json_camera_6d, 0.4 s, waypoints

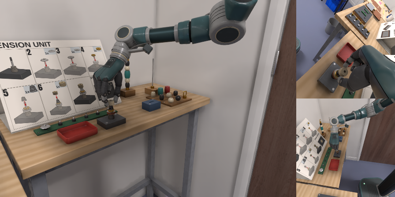R -124 7 670, -2 95 31, -57 24 -78, 14, tips 15 26 124, 15 67 126, 6 43 75, -10 41 66, -22 39 59. Base. Camera 1154, 2 -95 -31
{"arm": {"position": [-0.124, 0.007, 0.670], "rotation": [0.821, 0.196, -0.536, -0.570, 0.242, -0.785], "gripper": 0.014, "thumb": [0.015, 0.026, 0.124], "index": [0.015, 0.067, 0.126], "middle": [0.006, 0.043, 0.075], "ring": [-0.010, 0.041, 0.066], "little": [-0.022, 0.039, 0.059]}, "base": [0.000, 0.000, 0.000]}

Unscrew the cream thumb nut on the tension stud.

{"arm": {"position": [-0.123, 0.007, 0.670], "rotation": [0.425, 0.298, -0.855, -0.905, 0.107, -0.412], "gripper": 0.014, "thumb": [0.015, 0.026, 0.125], "index": [0.015, 0.066, 0.125], "middle": [0.006, 0.044, 0.074], "ring": [-0.010, 0.041, 0.066], "little": [-0.022, 0.039, 0.059]}, "base": [0.000, 0.000, 0.000]}
